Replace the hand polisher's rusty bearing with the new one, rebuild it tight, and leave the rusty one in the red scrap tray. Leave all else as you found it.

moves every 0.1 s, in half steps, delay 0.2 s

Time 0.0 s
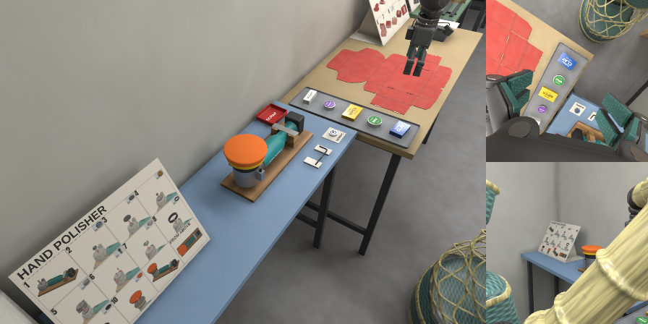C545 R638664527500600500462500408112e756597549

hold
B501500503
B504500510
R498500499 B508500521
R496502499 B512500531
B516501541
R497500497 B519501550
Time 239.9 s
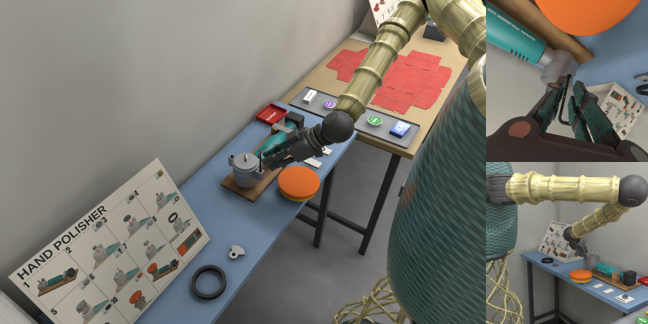C545 R514695449424564513483500401017e629601520

R509482497492516493500e497492501
R503476499487524490500e485490502
R499474497485528489500
R496472499485530489500
R496472499485530487500
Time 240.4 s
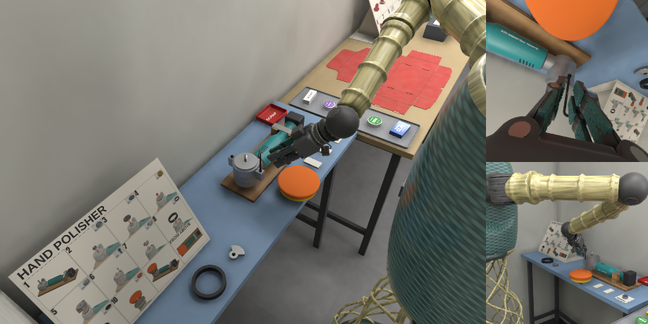C545 R519690449430570518469493405017e631599520

R496470499485528487500
R496470499485528489500
R498470499485530489500
R498470499487530490500e474480496
R496470499487528490500e478480497
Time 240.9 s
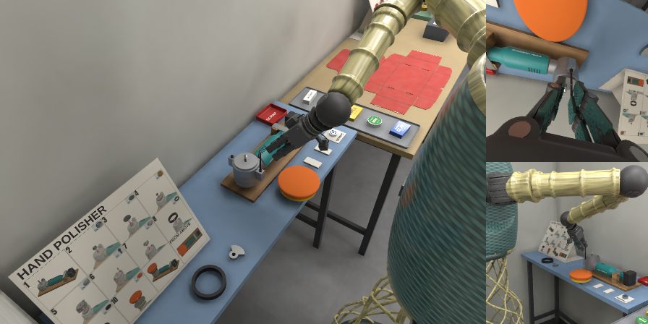C545 R518682448444579524444485419017e624592519

R496472499485528487500e478480497
R494472498485528489500
R490482497485528489500
R488486498485528489500
R487494500485528489500
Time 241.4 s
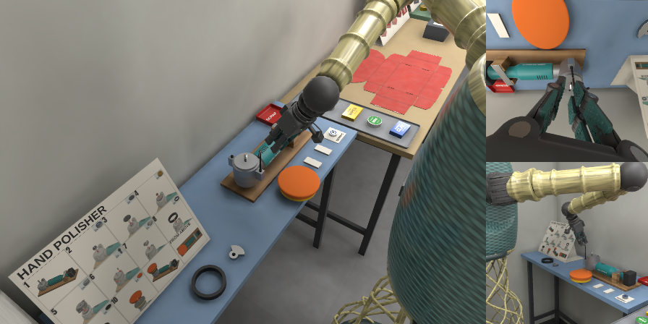C545 R517675448459588525423481439017e618587518

R488498498485528489500
R484500499485530489500
R484502499485528487500
R484502497485528487500e474506496
R484502497485528489500
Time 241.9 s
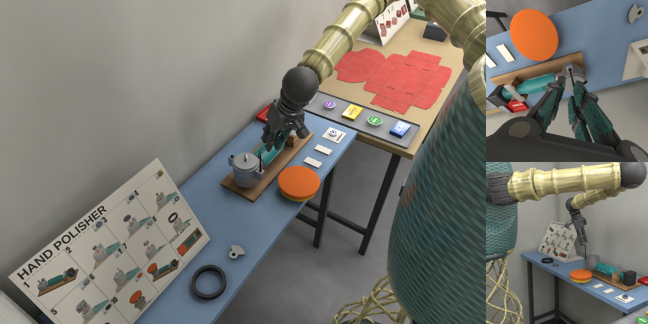C545 R514674448475595521408483465017e610584517

R484502497485528489500
R484500497487528490500
R484502497487528490500
R482502497485528489500
R482502498484528491500
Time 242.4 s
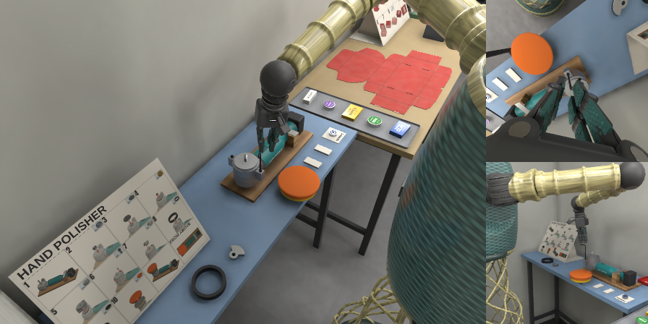C545 R509674448490599512401491493017e604585516

R484504499486528491500e488516498
R490508499490520493500
R492514498493512496500
R494514498
R499510497
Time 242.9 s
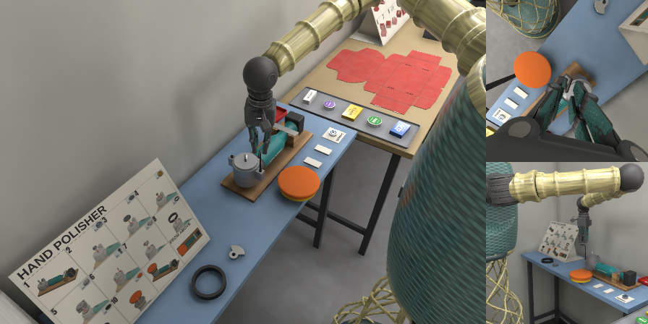C545 R506676447500600501401500516017e600588516

R501504498
hold
hold
R500504500
R500508500
R501510498
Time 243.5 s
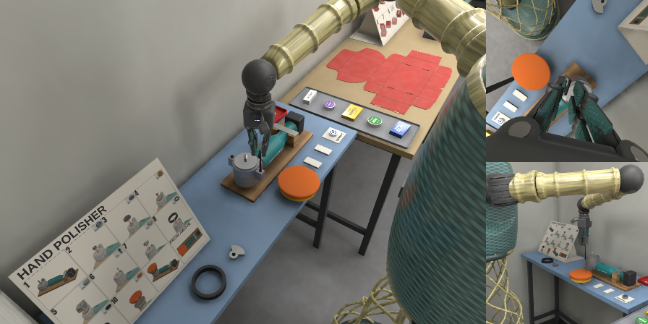C545 R505678447500600500401500517017e599589515

R499512497
R499514497
R499514497
R501512498
R500508500
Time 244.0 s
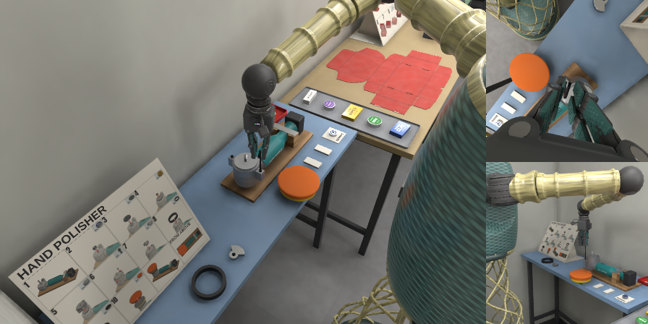C545 R505681447500600500401500517017e598590515

hold
hold
R500500500500500500483
hold
hold
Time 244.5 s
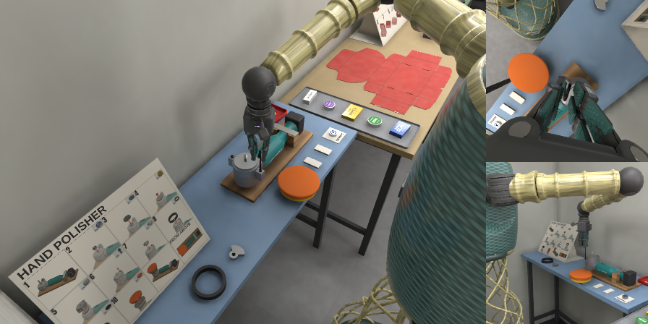C545 R505683447500600500401500517016e598591515

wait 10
R499502497
hold
hold
hold
R500502500498496499500
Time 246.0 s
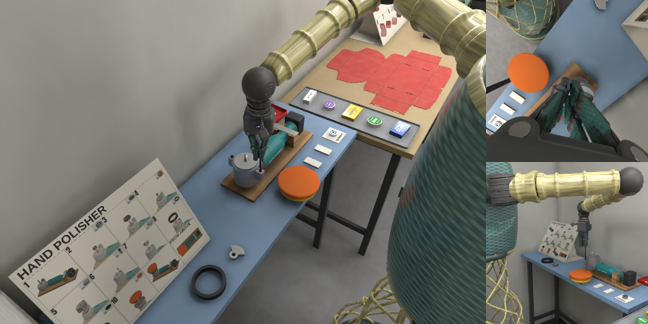C545 R505683447500600500401500517004e598591515

R500502500498494499500
R501502498500490500500
R503502499500486500500
R503502499500486500500
R503502499500486500500
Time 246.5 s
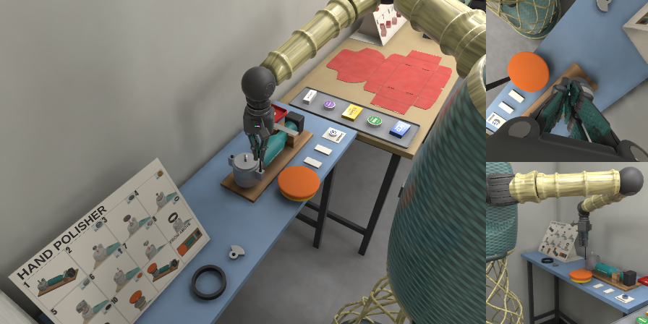C545 R505683447500600500401500513004e598591515

R503502499500486500500
R501502498500486500500e500508500
R501502498500484500500
R503502499498484499500
R503502499498486499500
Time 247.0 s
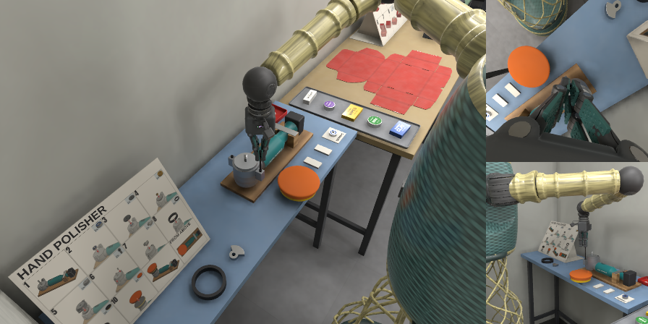C545 R506683447500600500400500500004e598591515

R503502499500486500500
R503502499500484500500
R502502501498484499500
R502502501498486499500
R503502499500486500500
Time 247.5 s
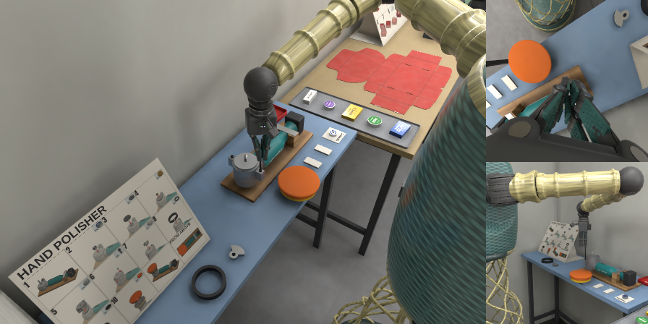C545 R506683447500600500401500485004e599591516

R503502499500488500500
R502502501500492500500
hold
R500502500
hold
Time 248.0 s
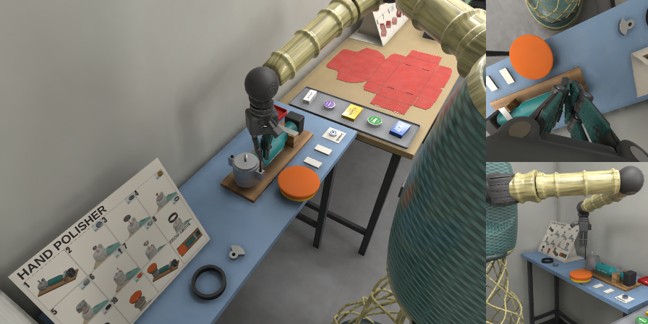C545 R507683447500600500403500474004e599590516

hold
R500502500501492498500
R502502501501482498500
R504502501500474500500
R506502502500468500500e508504502
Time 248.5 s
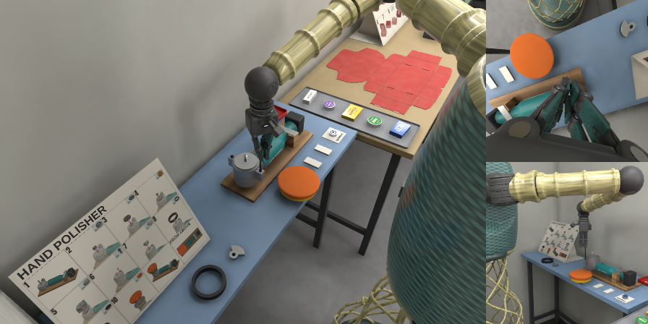C545 R507683447500600500405500470004e599590516

R505502504500464500500e508506502
R505502504500464500500
R503502503501464498500
R503502503501462498500
R503502503500462500500
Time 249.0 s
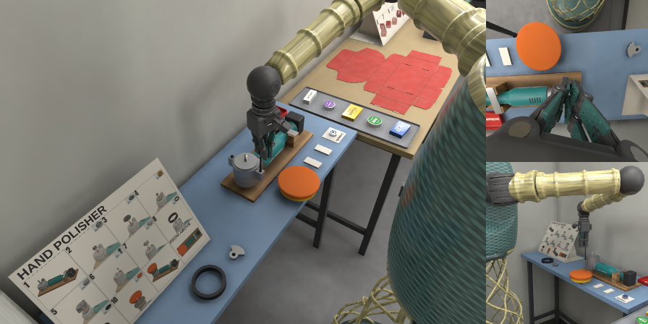C545 R508683448500600500418500442004e601590516

R503502503500464500500
R503502503500464500500e506504502
R503502505500464500500
R503502505500464500500
R503502505500462500500
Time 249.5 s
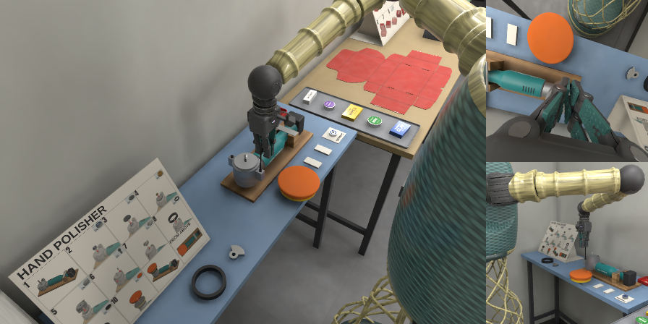C545 R509683449500600500443500418004e602589516

R503502505501462498500
R503502505501464498500
R501502503501464498500
R501502504500464500500e504504501
R501502504500464500500e504506501
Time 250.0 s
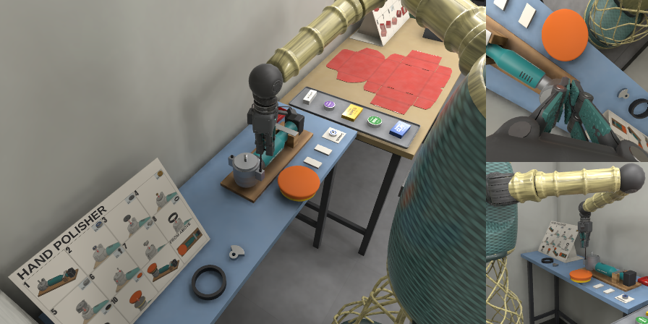C545 R510683450500600500474500403004e603588516

R501502504500462500500e504502501
R499502504501462498500e498498499
R499502504501464498500
R499502504501464498500
R499502504500464500500
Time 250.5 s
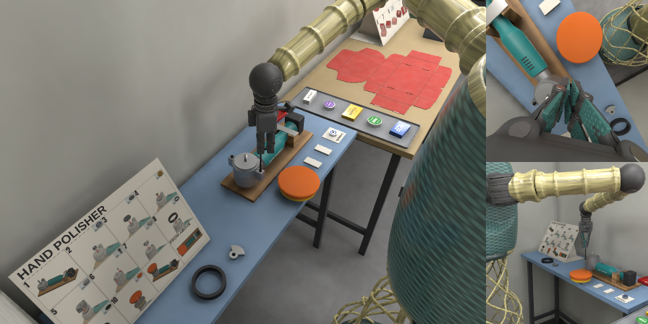C545 R510683451500600500509500400004e604588517

R499502502500472500500
R499502502500480500500
R500502500500488500500
hold
hold
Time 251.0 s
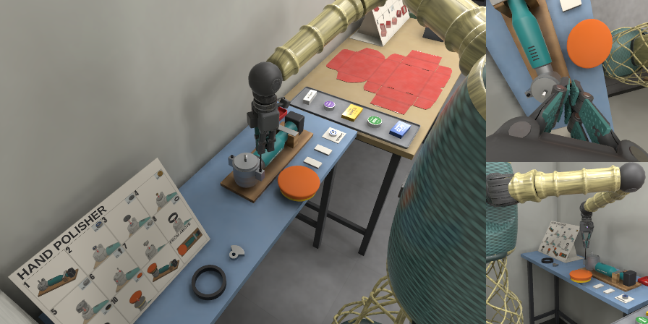C545 R509683452500600500534500406004e604587516

R500502500501500498514
R500502500501500498510
hold
hold
hold
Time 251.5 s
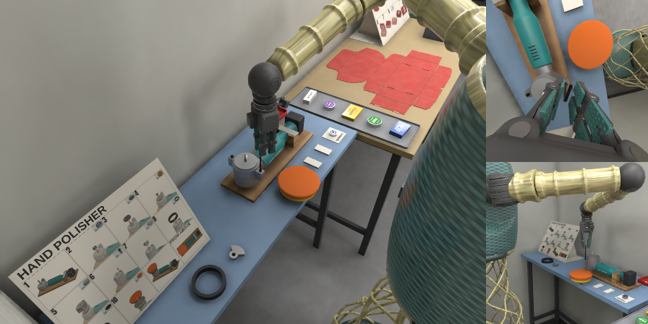C545 R509683452500600500535500406016e603587516

hold
R499498497
R493490496
R487480494
R483476493
R483478493500504500500
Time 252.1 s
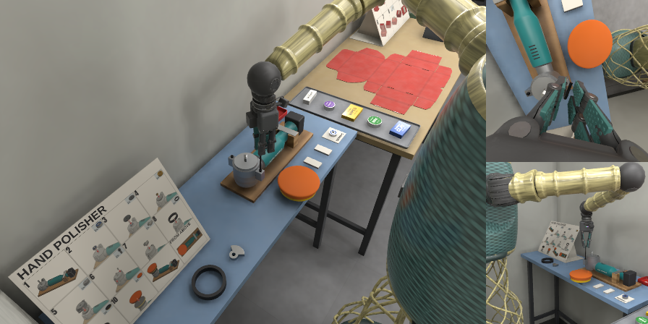C545 R508682452501600500535500406016e603587516

R489486496500522500500e496502501
R496494499500546500500
R500500500500572500500
R501502498500594500500
R498500499500604500500e502506501
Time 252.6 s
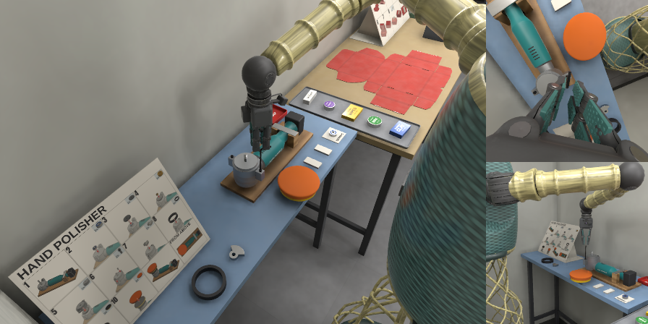C545 R506678451501600500512500401016e601585516

R498500499500604500500e502508501
R500500500500604500500e502506501
R501498498500604500500e502502501
R501498498500606500500e502502501
R501500498500606500500e502502501
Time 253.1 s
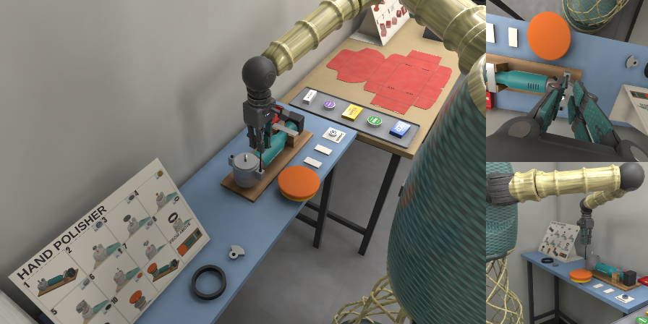C545 R506678451500600500425500434016e601586516

R501500498500604500500e500502500
R500500500501604498500e500504500
R500500500501604498500e500504500
R500500500500604500500e502504501
R498498499502604501500e500502500
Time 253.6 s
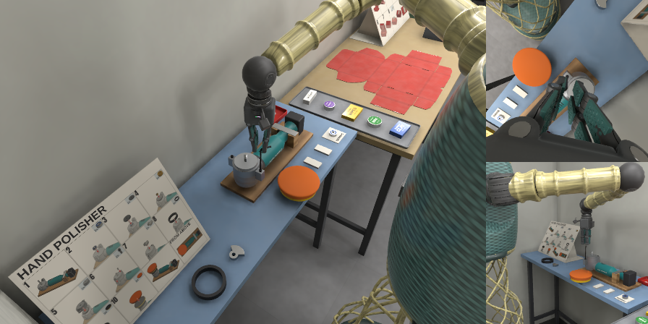C545 R506678451501600500403501525016e601587516

R499500497500602500500e500502500
R501500498500584500500e500504500
R500500500500560500500
R500512500500532500500
R500522500
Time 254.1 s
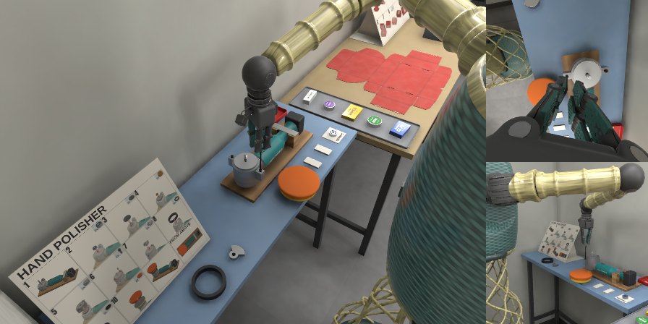C545 R506678451500600500457500590016e601588516

R500522500
R500516500
R501508498
hold
hold
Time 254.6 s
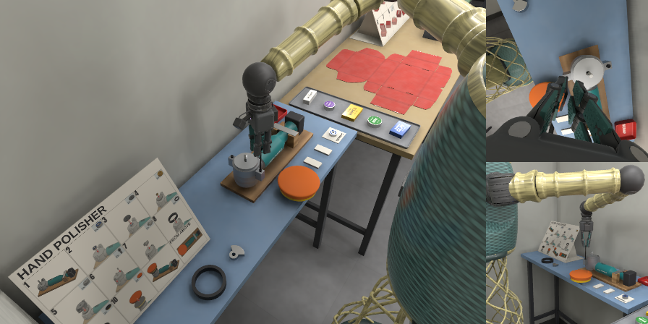C545 R506683451500600500465501594016e601590516

R500500500500500500484
hold
hold
hold
hold
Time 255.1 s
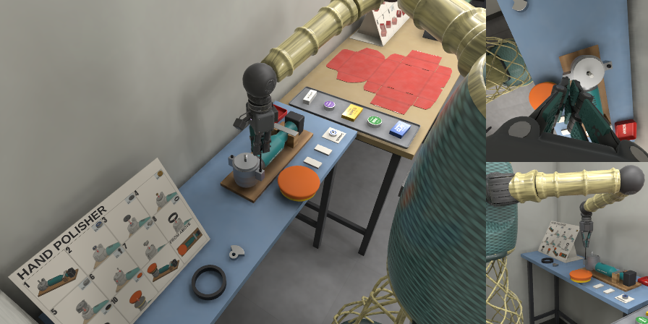C545 R506683451500600500465501594004e601590516

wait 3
R501498498500498500500
R500498500500484500500
R498500499500464500500
R498500499500442500500e498500499
R501500498500424500500e498500499
R501500498500418500500e500498500
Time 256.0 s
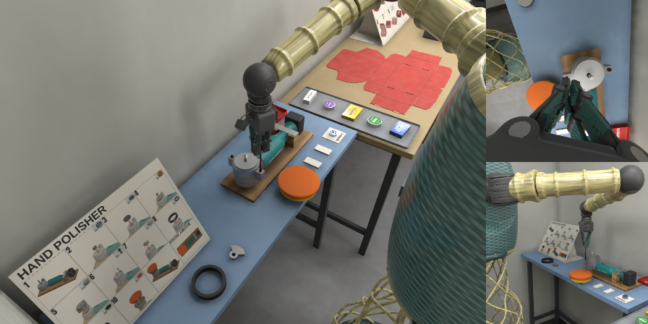C545 R506683451500600499453501588004e601589516

R501500498500418500500e498496499
R501500498500416500500e498498499
R500500500500416500500e500496500
R500500500500416500500e500496500
R499500497500416500500e498496499
